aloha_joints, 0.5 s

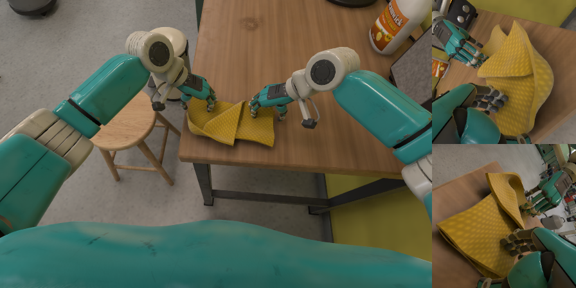R joints 52 37 -58 87 77 -66 -44, 364 -86 18, 0 -10 -99, 18 98 -10, 43, tips 10 5 82, 14 58 83, 3 58 82, -8 57 80, -18 57 73. L joints 48 26 -46 80 69 -75 -53, 376 70 14, 2 10 -99, -10 99 10, 42, tips 10 -5 82, 14 -57 82, 3 -57 83, -8 -57 80, -18 -58 72. Torso joints 308. Camera 107 5 415, 41 3 -91, 8 -100 0
[0.837, 0.461, -0.798, 1.390, 1.204, -1.308, -0.931, 0.66, 0.010, -0.005, 0.082, 0.014, -0.057, 0.082, 0.003, -0.057, 0.083, -0.008, -0.057, 0.080, -0.018, -0.058, 0.072, 0.915, 0.648, -1.017, 1.523, 1.341, -1.144, -0.772, 0.68, 0.010, 0.005, 0.082, 0.014, 0.058, 0.083, 0.003, 0.058, 0.082, -0.008, 0.057, 0.080, -0.018, 0.057, 0.073, 0.308]

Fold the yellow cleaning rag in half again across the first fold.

[0.836, 0.460, -0.800, 1.384, 1.202, -1.308, -0.934, 0.67, 0.010, -0.004, 0.082, 0.014, -0.057, 0.083, 0.002, -0.057, 0.083, -0.008, -0.057, 0.080, -0.018, -0.059, 0.072, 0.888, 0.708, -1.002, 1.562, 1.363, -1.141, -0.793, 0.48, 0.010, 0.005, 0.082, 0.015, 0.056, 0.083, 0.003, 0.055, 0.083, -0.008, 0.057, 0.080, -0.019, 0.059, 0.072, 0.307]
